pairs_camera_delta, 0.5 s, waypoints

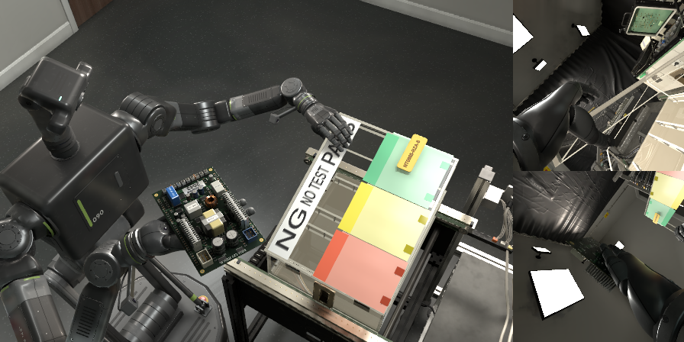R -92 60 868, 42 -65 -63, 87 8 49, 28, tips 51 105 75, 27 144 96, 5 153 102, -18 145 97, -40 123 85. L 230 -70 1490, 61 79 9, -8 -5 100, 88, tips 15 6 124, 21 -96 126, 4 -97 125, -12 -97 121, -28 -97 106. Camera 2221, -4 -61 -79

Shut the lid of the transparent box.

R: position x=+0 y=+2 z=-1 rotation rx=+0.1 ry=+0.0 rz=+0.0 grip=+1 thumb thumb_x=+3 thumb_y=-1 thumb_z=+0 index index_x=+0 index_y=-1 index_z=+0 middle middle_x=+0 middle_y=+0 middle_z=+0 ring ring_x=+0 ring_y=-1 ring_z=+1 little little_x=+0 little_y=-1 little_z=+1 | L: position x=+14 y=+29 z=+66 rotation rx=-9.5 ry=-10.2 rz=+6.6 grip=-17 thumb thumb_x=+2 thumb_y=-15 thumb_z=+3 index index_x=+0 index_y=+0 index_z=+0 middle middle_x=+0 middle_y=+0 middle_z=+0 ring ring_x=+0 ring_y=+0 ring_z=+0 little little_x=-1 little_y=+0 little_z=+0
